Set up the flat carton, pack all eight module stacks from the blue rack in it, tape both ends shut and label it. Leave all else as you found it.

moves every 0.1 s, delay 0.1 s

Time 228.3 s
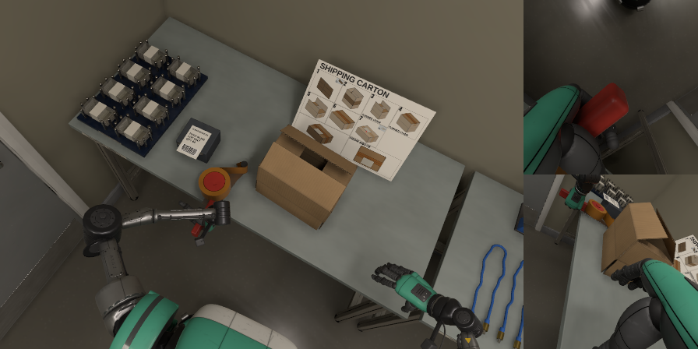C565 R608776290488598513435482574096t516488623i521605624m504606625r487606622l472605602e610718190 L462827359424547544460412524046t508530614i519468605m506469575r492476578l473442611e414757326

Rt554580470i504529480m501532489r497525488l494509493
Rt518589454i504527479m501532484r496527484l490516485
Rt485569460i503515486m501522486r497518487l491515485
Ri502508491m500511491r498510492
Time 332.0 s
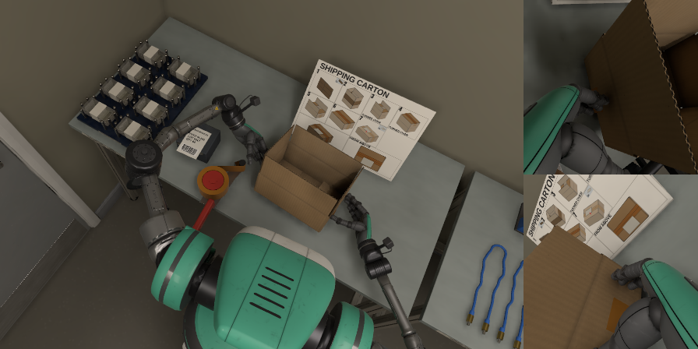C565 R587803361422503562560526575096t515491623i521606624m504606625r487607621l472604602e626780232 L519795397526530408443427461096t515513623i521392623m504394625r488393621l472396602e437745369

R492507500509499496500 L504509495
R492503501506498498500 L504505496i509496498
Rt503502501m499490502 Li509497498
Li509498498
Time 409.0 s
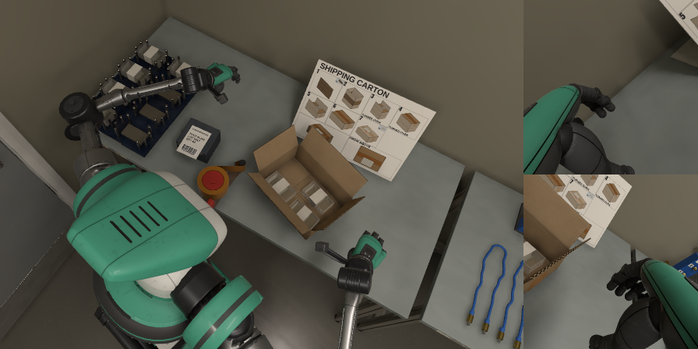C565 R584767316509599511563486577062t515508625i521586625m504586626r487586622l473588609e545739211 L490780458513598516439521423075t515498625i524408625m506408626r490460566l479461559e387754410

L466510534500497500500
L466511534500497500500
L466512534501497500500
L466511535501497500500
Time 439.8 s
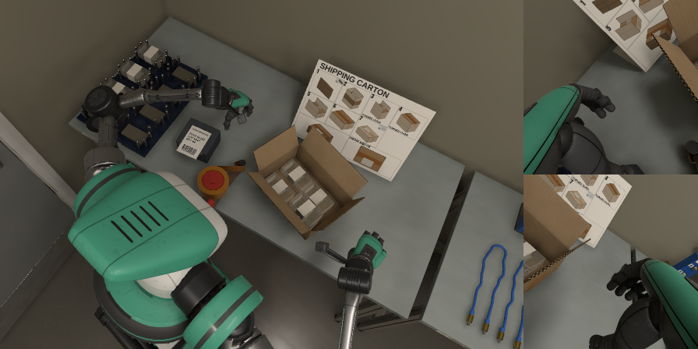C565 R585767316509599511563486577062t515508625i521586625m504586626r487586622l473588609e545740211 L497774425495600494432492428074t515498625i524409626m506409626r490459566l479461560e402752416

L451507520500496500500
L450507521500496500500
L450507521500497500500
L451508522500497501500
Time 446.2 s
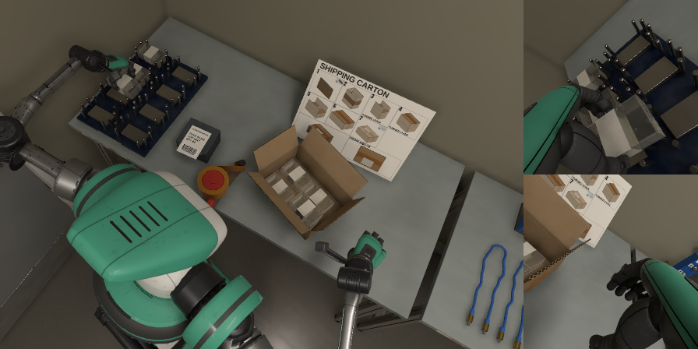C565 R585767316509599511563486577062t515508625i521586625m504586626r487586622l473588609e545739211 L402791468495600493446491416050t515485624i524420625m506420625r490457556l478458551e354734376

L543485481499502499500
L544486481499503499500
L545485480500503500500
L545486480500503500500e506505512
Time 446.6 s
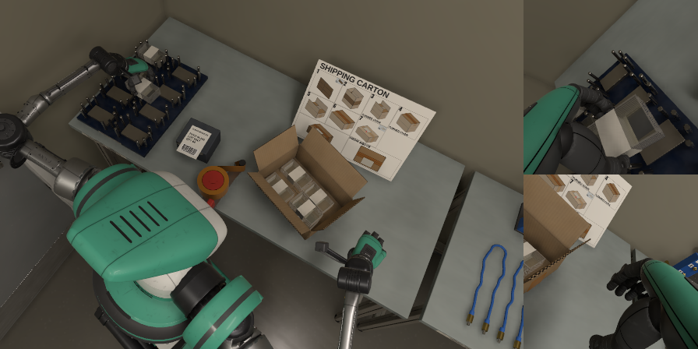C565 R584767316509599511563486577062t515508625i521586625m504586626r487586622l473588609e545739211 L418786461495600493443491418050t515485624i524420625m506420625r490457556l478458551e355733378

L545486480
L546487479499502500500
L547487479500503500500
L547489479500503500500
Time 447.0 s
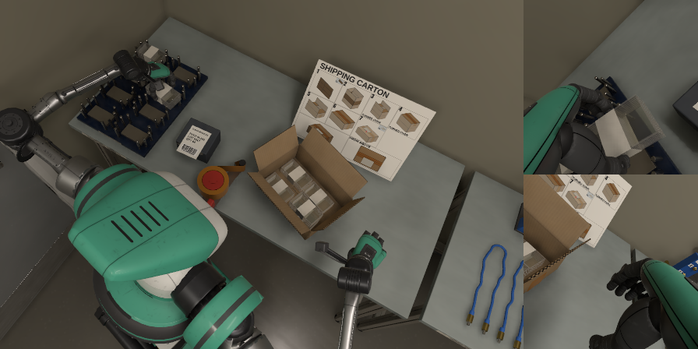C565 R585767316509599511563486577062t515508625i521586625m504586626r487586622l473588609e545740211 L439780451494600493440491420050t515485624i524420625m506420625r490457556l478458551e358735384

L546490479500503499500
L546490478499503499500
L546491478500504500500
L546492478500503500500
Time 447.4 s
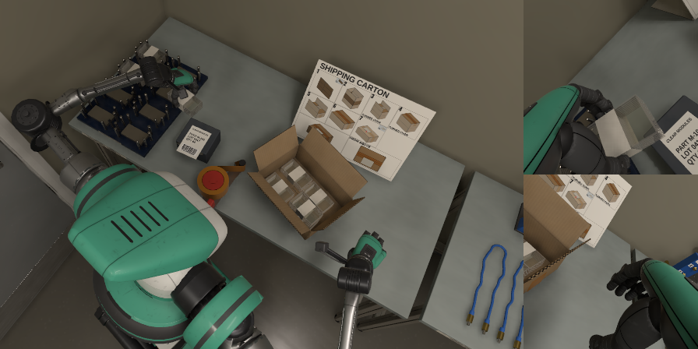C565 R585767316509599511563486577062t515508625i521586625m504586626r487586622l473588609e545740211 L458776442495600493437491423050t515485624i524420625m506420625r490457556l478458551e366740395

L547492478500503500500e536516530
L547492478500503500500
L548493478500503500500
L548496479500503500500
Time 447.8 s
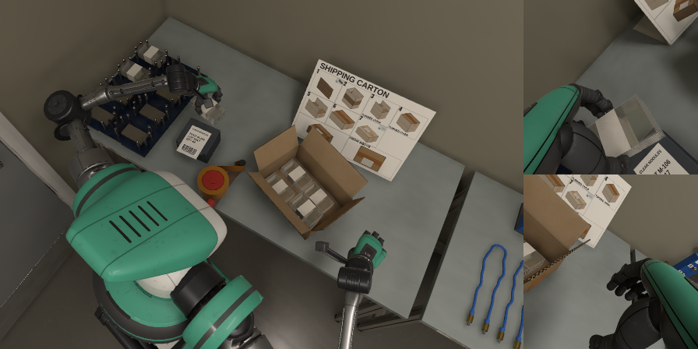C565 R585767316509599511563486577062t515508625i521586625m504586626r487586622l473588609e545739211 L477772433494600494434491426050t515485624i523420625m506420625r490457556l478458551e381747407

L545496481500503499500e545509518
L528497487
L510498495
hold
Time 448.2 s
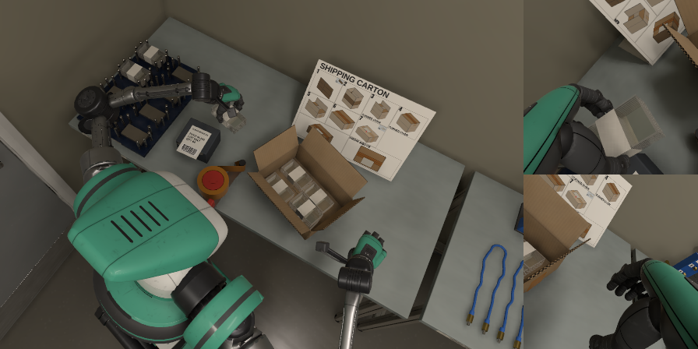C565 R585767317509599511563486577062t515508625i521586625m504586626r487586622l473588609e545739211 L492771427494600493431491428050t515485624i523420625m506420625r490457556l478458551e398751415

hold
hold
hold
L519497490500502500500
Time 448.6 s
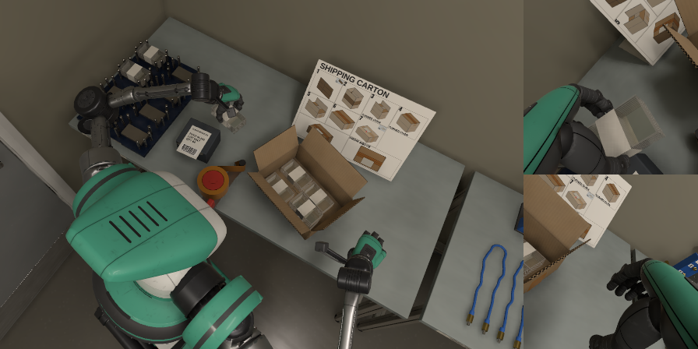C565 R584767316509599511563486577062t515508625i521586625m504586626r487586622l473588609e545739211 L492771427495600493431492428050t515485624i523420625m506420625r490457556l478458551e398751415

L537494481500503500500
L547494477500503501500t500482497i500509499
L546496478500503501500
L545497478500504500500e546497502
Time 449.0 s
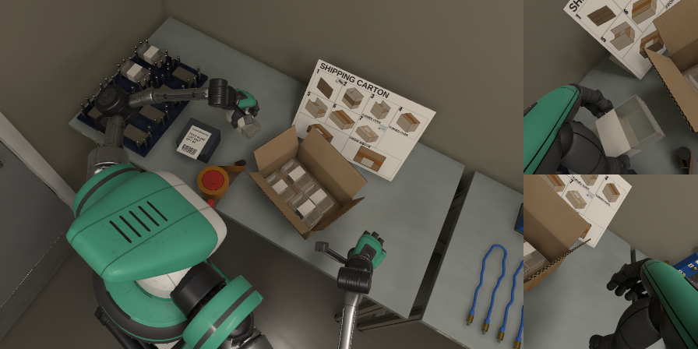C565 R584767316509599511563486577062t515508625i521586625m504586626r487586622l473588609e545739211 L504770421494600493429491430050t515485624i524420625m506420625r490457556l478458551e412752417

L544498478501504499500
L540498478501503499500
L536499475
L531501472500501499500
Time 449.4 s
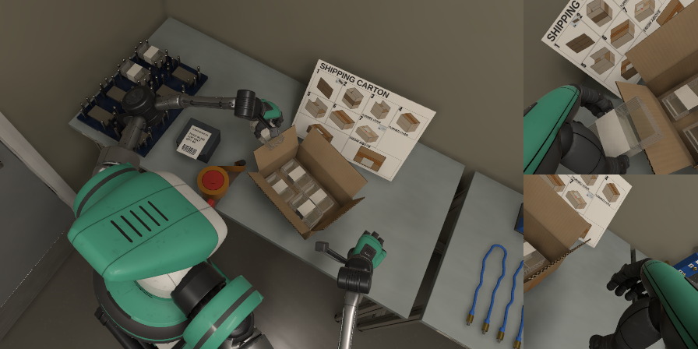C565 R585767316509599511563486577062t515508625i521586625m504586626r487586622l473588609e545739211 L522769412493600494426491434050t514485624i524420625m506420625r490457556l478458551e431751417

L527502469500501499500
L524503467500501499500
L521504465500501500500
L518507464500502500500e525498490
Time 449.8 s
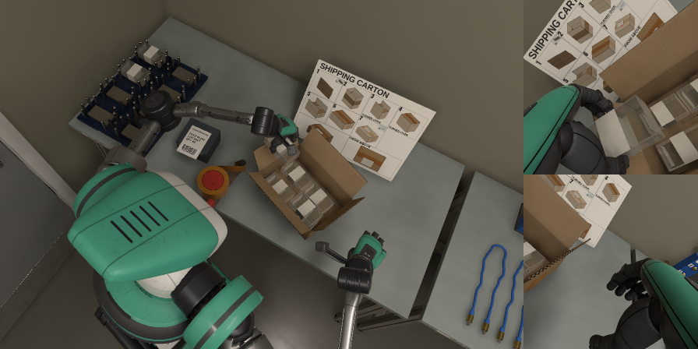C565 R585767316509599511563486577062t515508625i521586625m504586626r487586622l473588609e545739211 L534770399494600494425491435050t514485624i524420625m506420625r490457556l478458551e444751413

L515511465
L508520475
L500527487t502483497
L496533495
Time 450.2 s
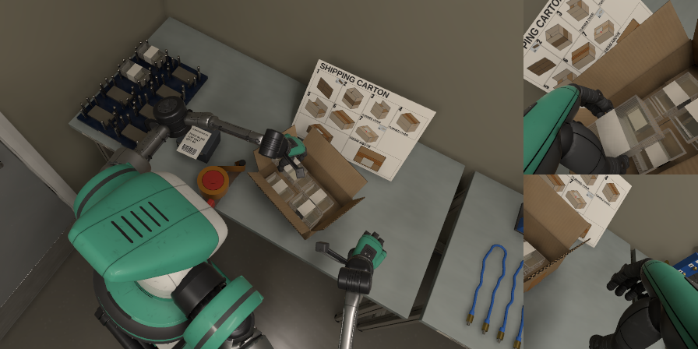C565 R585767316509599511563486577062t515508625i521586625m504586626r487586622l473588609e545739211 L541776385493600494424491436050t514485624i524420625m506420625r490457556l478458551e452752410

L496534498500501500500
L497533499
L498531499
L499530500e493511500
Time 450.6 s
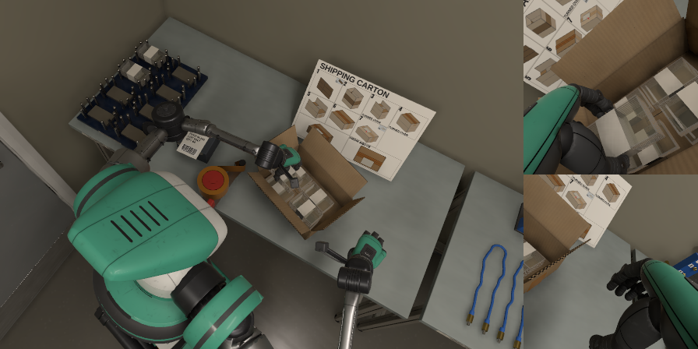C565 R585767316509599511563486577062t515508625i521586625m504586626r487586622l473588609e545739211 L539790384493600494423491437050t515485624i524420625m506420625r490457556l478458551e450759410

L499529501
L500526501
L500522500
L501517500
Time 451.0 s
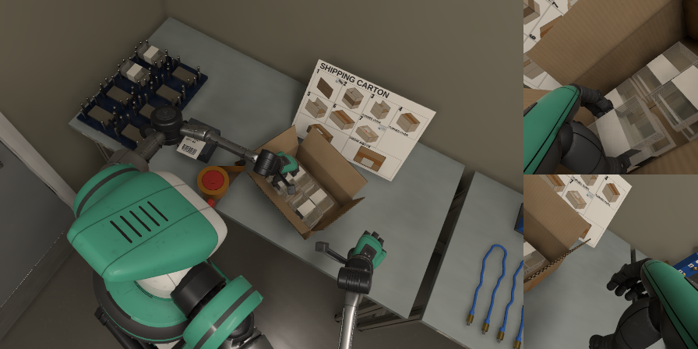C565 R585767316509599511563486577062t515508625i521586625m504586626r487586622l473588609e545739211 L539802384493600494423491437050t515485624i524420625m506420625r490457556l478458551e447764410

L500514500
L499511500
L499507500
L499504500
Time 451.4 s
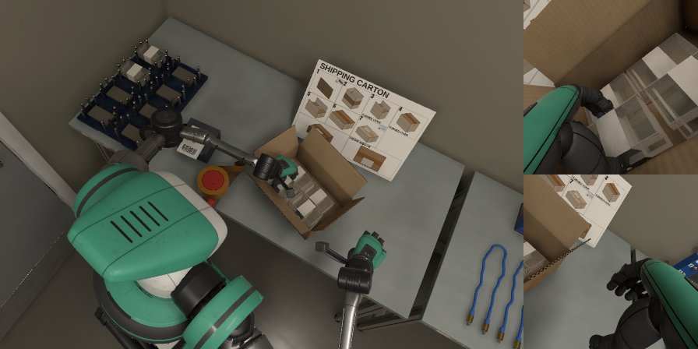C565 R585767316509599511563486577062t515508625i521586625m504586626r487586622l473588609e545739211 L539808384493600494423491437050t515485624i524420625m506420625r490457556l478458551e446767409

hold
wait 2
Lt501491499i500505500m499504499
Lt500501500i500501500m500501500
Li500499500m500499500
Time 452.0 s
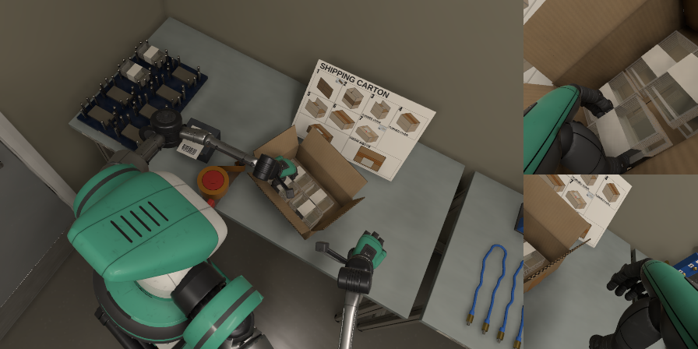C565 R585767316509599511563486577062t515508625i521586625m504586626r487586622l473588609e545739211 L539808385493600494423491437050t515485624i524420625m506419625r490457556l478458551e446768409

Lt500502500i500498500m500499500
Lt500502500i500498500m500498500
Li500498500m500498500
Lt500503500m500498500
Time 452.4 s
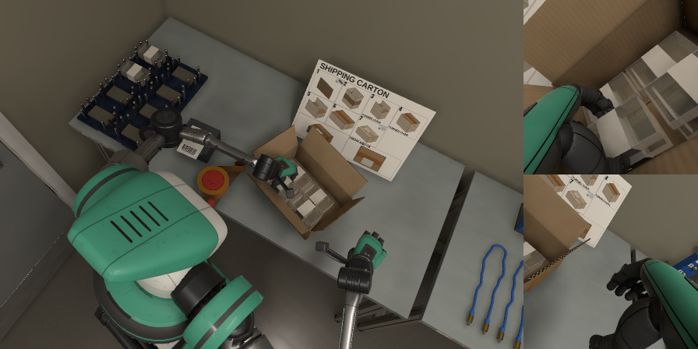C565 R585767316509599511563486577062t515508625i521586625m504586626r487586622l473588609e545739211 L539808384493600494423491437054t515486624i524417625m506417625r490457556l478458551e446768409

Lm500499500
Lt500503500m500501500
Lm500501500
Lt500503500i500501500
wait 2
L500493500
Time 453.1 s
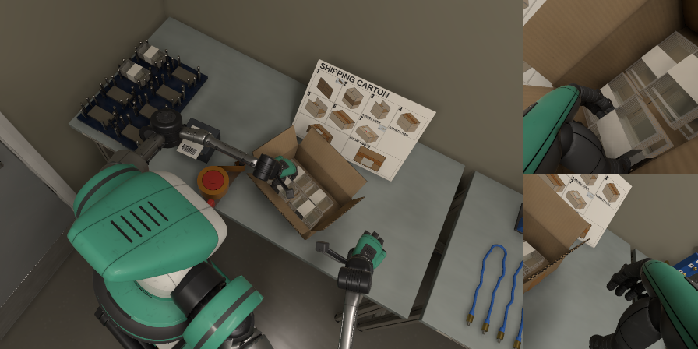C565 R585767316509599511563486577062t515508625i521586625m504586626r487586622l473588609e545739211 L539808384493600494423491437056t515488624i524417625m506417625r490457556l478458551e446768409

L499486500t500503499
L499478500
L500472501e504486503
L503465502t500501500r500501502l500501501
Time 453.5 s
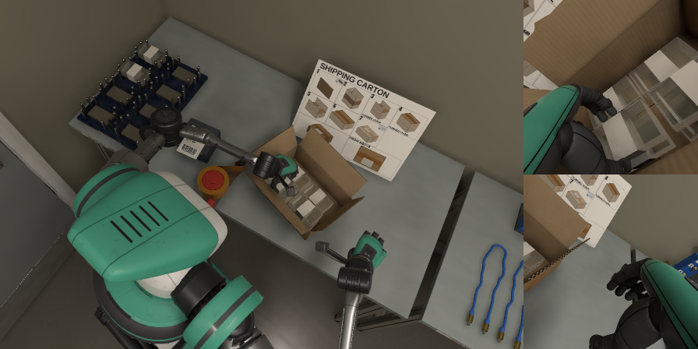C565 R585767316509599511563486577062t515508625i521586625m504586626r487586622l473588609e545739211 L539805385493600494423491437057t515489624i524417625m506417625r490457556l478458551e447766409

L505460503t500499501r500503503l501503503
L505456503r500502506l500501504
L504457504i499500500r500501504l500501503
L502472502r500500503l500499504
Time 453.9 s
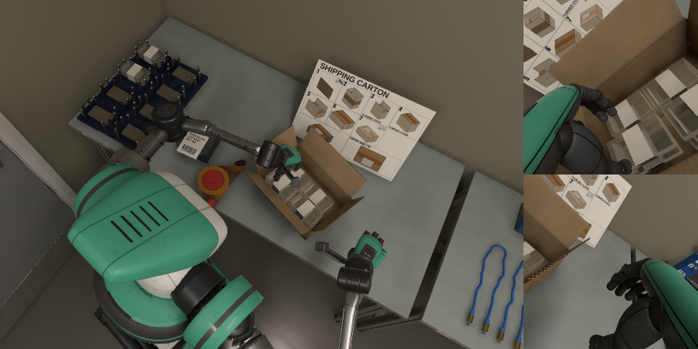C565 R585767316509599511563486577062t515508625i521586625m504586626r487586622l473588609e545739211 L540788386493600494423491437059t515490624i524417625m506417625r490460559l478460553e450759410

L500489501r500500502l501501504
Lr500500502l501501504
Lr500500502
L499498502t500503500i500497500m500497500r500500502
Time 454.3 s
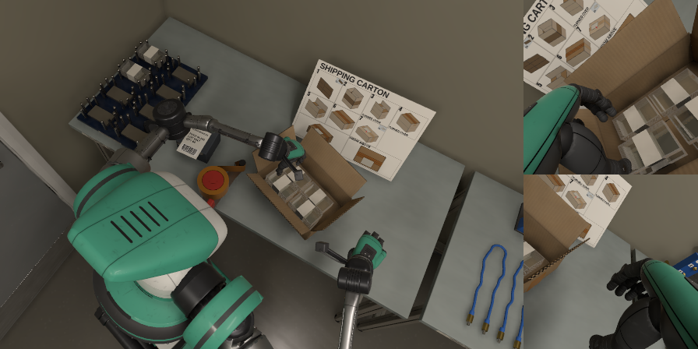C565 R585767316509599511563486577062t515508625i521586625m504586626r487586622l473588609e545739211 L541781386493600494423491437058t515490624i523417625m506417625r490460563l479461558e451756410

L493489514501498499500t500508500i500491500m500492500r500500502e491492505
L486480529502497498500m500492500r500500502
L477480539
L470487543501498499500
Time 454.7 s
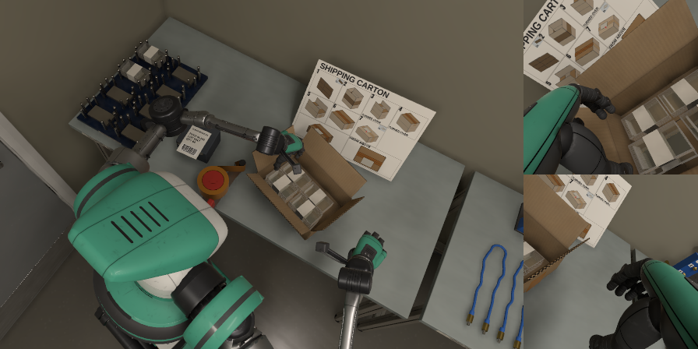C565 R585767316509599511563486577062t515508625i521586625m504586626r487586622l473588609e545739211 L539778390494600495424492435068t515495625i523411626m506412625r490460565l479461559e448753412

L466492543501498499500
L464495541501498499500
L462499538502497499500e454499507
L459502536503496499500
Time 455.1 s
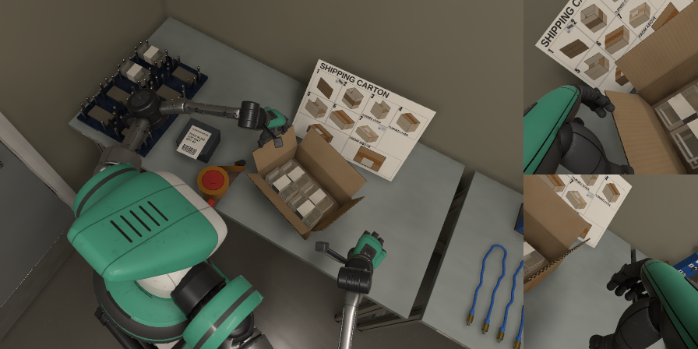C565 R585767316509599511563486577062t515508625i521586625m504586626r487586622l473588609e545739211 L525772410497600497426496433074t515498624i523408625m506408625r490460566l479461559e431753417

L456503534503496498500
L455504532502496498500
L453504530502496499500
L453504530502496499500
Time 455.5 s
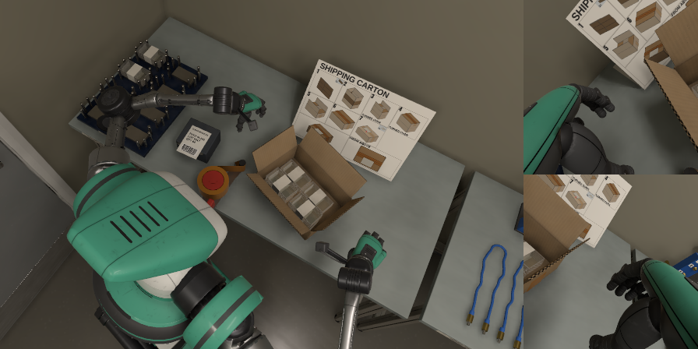C565 R585767316509599511563486577062t515508625i521586625m504586626r487586622l473588609e545739211 L510773423499600500429500429075t515498624i523408625m506408625r490460566l479461559e410753417

L454505530502497499500
L456507530502497498500
L456507530502497498500
L455506530502497499500
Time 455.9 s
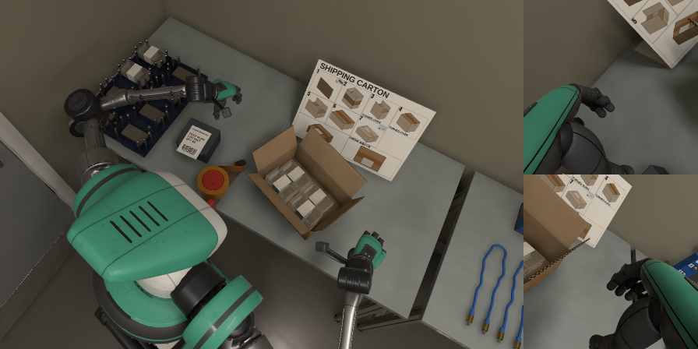C565 R585767316509599511563486577062t515508625i521586625m504586626r487586622l473588609e545739211 L489776437502600504433504425075t515498624i523408625m506408625r490460566l479461559e389751411

L454506530502497499500
L454507530502497498500
L455508530502497498500
L455509529502496499500
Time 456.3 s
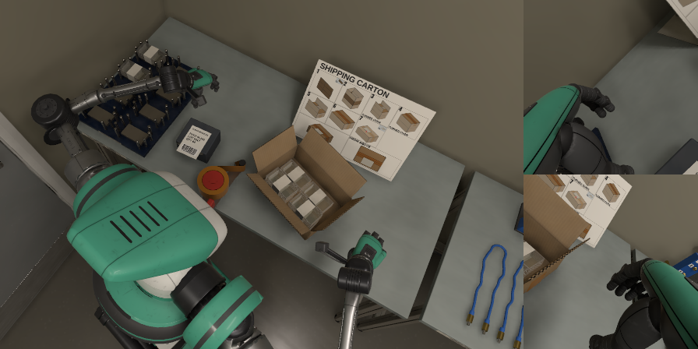C565 R585767316509599511563486577062t515508625i521586625m504586626r487586622l473588609e545739211 L470779450504600507437508423075t515498624i523408625m506408625r490460566l479461559e372744401

L457508529502497499500e480489479
L458508528501497499500
L459507527501497498500
L459511526501498499500
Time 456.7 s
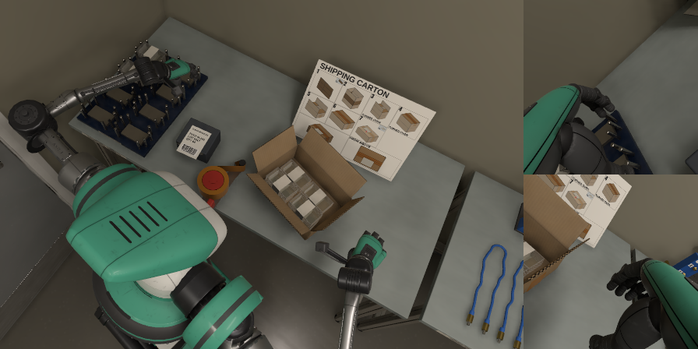C565 R585767316509599511563486577062t515508625i521586625m504586626r487586622l473588609e545739211 L452782462506599509440511421075t515498624i523408625m506408625r490460566l479461559e363739392

L459510527502498499500
L459511528502497499500
L459511528
L459512528501498499500
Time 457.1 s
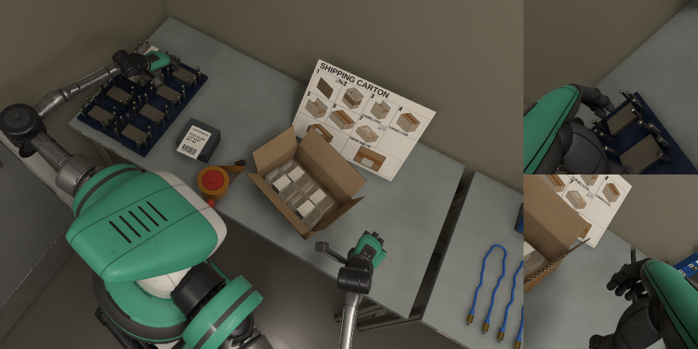C565 R585767316509599511563486577062t515508625i521586625m504586626r487586622l473588609e545739211 L435787473507599511443513419075t515498624i523408625m506408625r490460566l479461559e360736387

L460512528502497499500
L462512527502497499500
L462513527502497499500
L462514527502497498500
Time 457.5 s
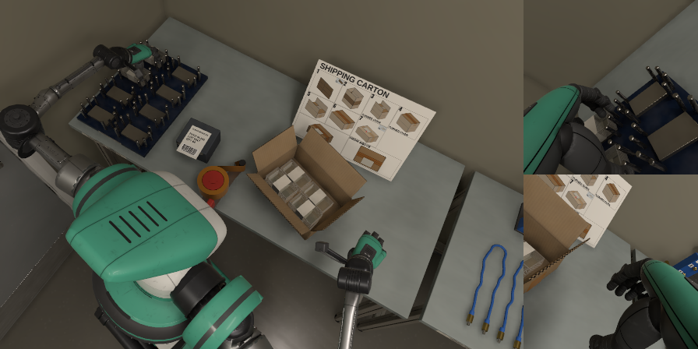C565 R584767316509599511563486577062t515508625i521586625m504586626r487586622l473588609e545739211 L419792485508599513446516417075t515498624i523408625m506408625r490460566l479461559e359736387

L464518525503496498500
L469521520503496498500
L480524512502497499500
L490524505
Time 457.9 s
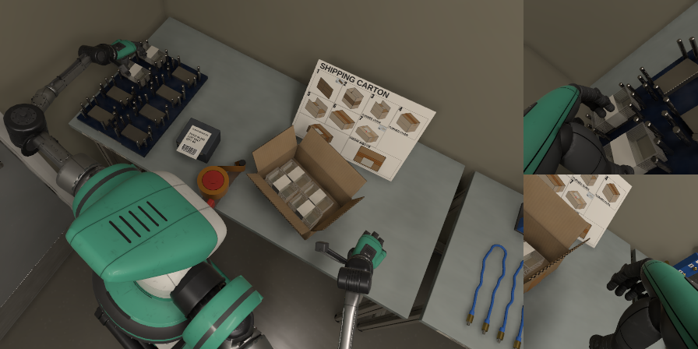C565 R584767316509599511563486577062t515508625i521586625m504586626r487586622l473588609e545739211 L404799495510598517451520415075t515498624i523408625m506408625r490460566l479461559e361739389

L496524502
L497522501
L498518500
L499514500
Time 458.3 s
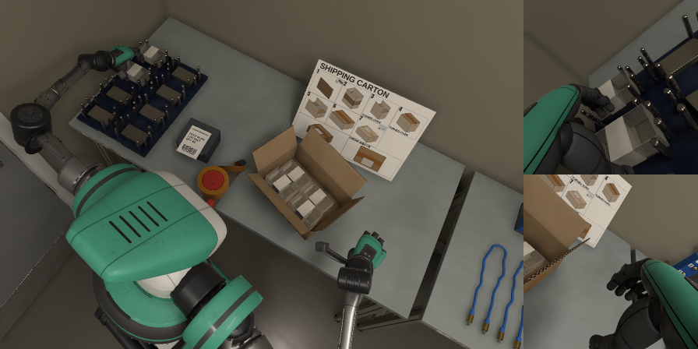C565 R585767316509599511563486577062t515508625i521586625m504586626r487586622l473588609e545739211 L401809497510598518452520415075t515498624i523408625m506408625r490460566l479461559e362741391

L500508500
hold
hold
hold
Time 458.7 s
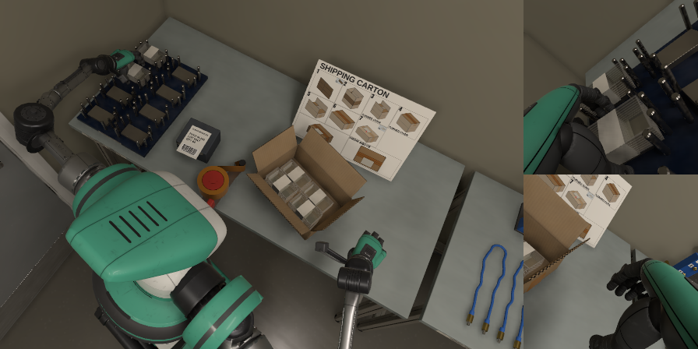C565 R585767316509599511563486577062t515508625i521586625m504586626r487586622l473588609e545739211 L401813497510598518452521415075t515498624i523408625m506408625r490460566l479461559e363742392

Lt500495500i500505500m500505500
hold
Li500505500m500505500
Lt500496500i500505500m500505500
Lt500496500i500505500m500505500
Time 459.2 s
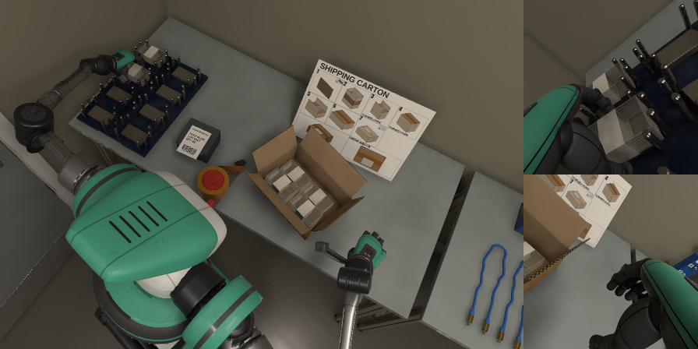C565 R585767316509599511563486577062t515508625i521586625m504586626r487586622l473588609e545739211 L401813497510598518452521415066t515494624i523413625m506413625r490460566l479461559e363742392

Lt500496500i500505500m500505500
Lt500496500i500505500m500505500
Lt500496500i500505500m500505500
Lt500496500i500501500m500501500
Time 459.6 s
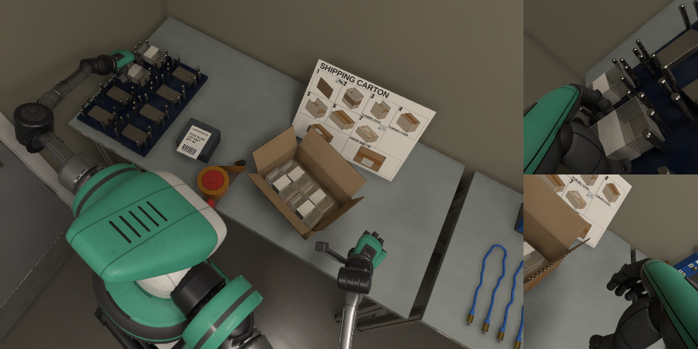C565 R585767316509599511563486577062t515508625i521586625m504586626r487586622l473588609e545739211 L401813497510598518452521415055t515489624i523419625m506419625r490460566l479461559e363742392

Lt500498500i500501500m500501500
Lt500491500i500504500m500504499r500499498l500500499
Lt501485498i500508499m500508498r500500497l500500497
Lt501483498i499509499m500509498l501500497
Lt501483497i499510499m500511498r500500497
Li499510499r500500497l501499497
hold
